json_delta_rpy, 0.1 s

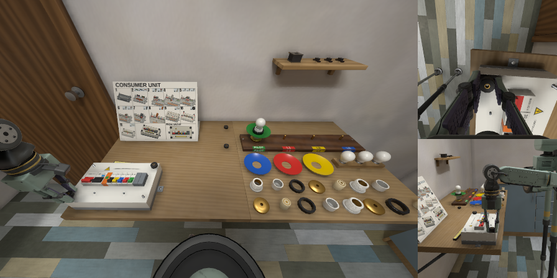R 455 459 83, 1 0 -100, 100 6 1, 24. Base. Head 0 42. Camera 240 0 516, 74 0 -67, 0 -100 0

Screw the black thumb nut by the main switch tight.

{"arm": {"rotation": {"roll": 0.0, "pitch": 0.0, "yaw": -12.0}, "grip": 0.00}}
